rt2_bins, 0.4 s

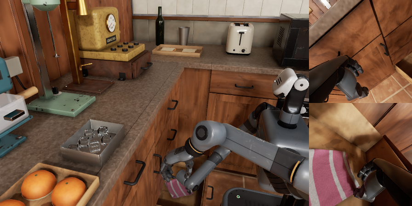R 417 -196 142, -11 1 -99, -37 -93 3, 33, tips 17 22 124, 26 71 125, 6 71 125, -15 72 121. L 428 291 725, -8 0 -100, -100 0 8, 42, tips 17 -17 123, 26 -76 125, 6 -76 125, -15 -76 121. Camera 328 882 1301, 27 -85 -44, -96 -29 -1

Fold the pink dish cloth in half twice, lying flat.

0 129 129 126 128 126 126 169 128 128 128 128 128 128 128 128 128 128 128 128 128 128 128 128 128 128 144 128 128 128 128 128 128 128 128 128 128 128 128
